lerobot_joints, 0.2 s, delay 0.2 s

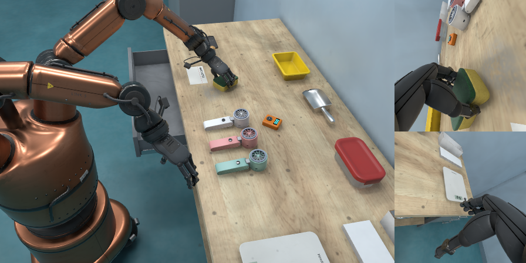R joints -32 49 1 69 -50 48 56, 595 93 350, 0 0 -100, 100 0 0, 81, tips 13 -10 103, 18 89 104, 3 89 105, -11 90 102. L joints 61 36 -4 81 -111 -35 41, 391 664 180, 20 31 -93, -97 20 -14, 51, tips 13 -5 105, 18 -68 106, 3 -68 106, -11 -69 102. Torso joints 131. Camera 905 -287 989, -39 58 -72, 82 57 1
{"right_j1.pos": -32.2, "right_j2.pos": 49.5, "right_j3.pos": 0.9, "right_j4.pos": 69.5, "right_j5.pos": -49.8, "right_j6.pos": 47.8, "right_j7.pos": 56.4, "right_grip.pos": 100, "right_thumb_x.pos": 12.5, "right_thumb_y.pos": -10.3, "right_thumb_z.pos": 103.3, "right_index_x.pos": 17.8, "right_index_y.pos": 89.0, "right_index_z.pos": 104.3, "right_middle_x.pos": 3.3, "right_middle_y.pos": 89.5, "right_middle_z.pos": 105.3, "right_ring_x.pos": -10.6, "right_ring_y.pos": 89.9, "right_ring_z.pos": 102.2, "left_j1.pos": 60.7, "left_j2.pos": 36.2, "left_j3.pos": -4.2, "left_j4.pos": 81.2, "left_j5.pos": -110.9, "left_j6.pos": -35.4, "left_j7.pos": 40.6, "left_grip.pos": 63, "left_thumb_x.pos": 13.2, "left_thumb_y.pos": -5.1, "left_thumb_z.pos": 104.6, "left_index_x.pos": 17.6, "left_index_y.pos": -68.5, "left_index_z.pos": 105.6, "left_middle_x.pos": 3.4, "left_middle_y.pos": -68.3, "left_middle_z.pos": 105.6, "left_ring_x.pos": -10.6, "left_ring_y.pos": -68.6, "left_ring_z.pos": 102.3, "t1.pos": 130.7}

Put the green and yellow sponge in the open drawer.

{"right_j1.pos": -32.3, "right_j2.pos": 49.5, "right_j3.pos": 0.9, "right_j4.pos": 69.4, "right_j5.pos": -49.8, "right_j6.pos": 47.8, "right_j7.pos": 56.4, "right_grip.pos": 100, "right_thumb_x.pos": 12.5, "right_thumb_y.pos": -10.2, "right_thumb_z.pos": 103.3, "right_index_x.pos": 17.8, "right_index_y.pos": 89.0, "right_index_z.pos": 104.3, "right_middle_x.pos": 3.3, "right_middle_y.pos": 89.5, "right_middle_z.pos": 105.3, "right_ring_x.pos": -10.6, "right_ring_y.pos": 89.9, "right_ring_z.pos": 102.2, "left_j1.pos": 58.9, "left_j2.pos": 29.4, "left_j3.pos": -6.0, "left_j4.pos": 85.9, "left_j5.pos": -113.0, "left_j6.pos": -36.4, "left_j7.pos": 43.7, "left_grip.pos": 0, "left_thumb_x.pos": 16.6, "left_thumb_y.pos": -52.8, "left_thumb_z.pos": 89.1, "left_index_x.pos": 16.6, "left_index_y.pos": -42.0, "left_index_z.pos": 98.7, "left_middle_x.pos": 3.4, "left_middle_y.pos": -53.2, "left_middle_z.pos": 101.3, "left_ring_x.pos": -10.6, "left_ring_y.pos": -60.6, "left_ring_z.pos": 102.5, "t1.pos": 130.7}
